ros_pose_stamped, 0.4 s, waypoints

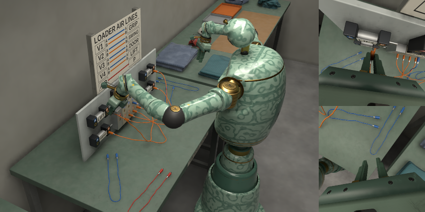R 400 -336 225, 15 15 -98, 71 -71 0, 26. L 556 433 254, 45 -1 -89, 0 -100 1, 11. Base. Camera -254 1557 1234, 36 -74 -57, -89 -45 1
right_pose: {position: {x: 0.3998, y: -0.3363, z: 0.2246}, orientation: {x: -0.918, y: -0.382, z: -0.097, w: 0.040}}
right_gripper: {position: 0.0256}
left_pose: {position: {x: 0.5564, y: 0.4326, z: 0.2538}, orientation: {x: 0.973, y: -0.001, z: 0.231, w: 0.003}}
left_gripper: {position: 0.0106}
base: {forward: 0.0000, left: 0.0000, turn_left: 0.000}

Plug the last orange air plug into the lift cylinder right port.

right_pose: {position: {x: 0.3997, y: -0.3364, z: 0.2246}, orientation: {x: -0.918, y: -0.381, z: -0.097, w: 0.040}}
left_pose: {position: {x: 0.5621, y: 0.4093, z: 0.2210}, orientation: {x: 0.972, y: -0.001, z: 0.236, w: 0.005}}
left_gripper: {position: 0.0066}
base: {forward: 0.0000, left: 0.0002, turn_left: 0.000}
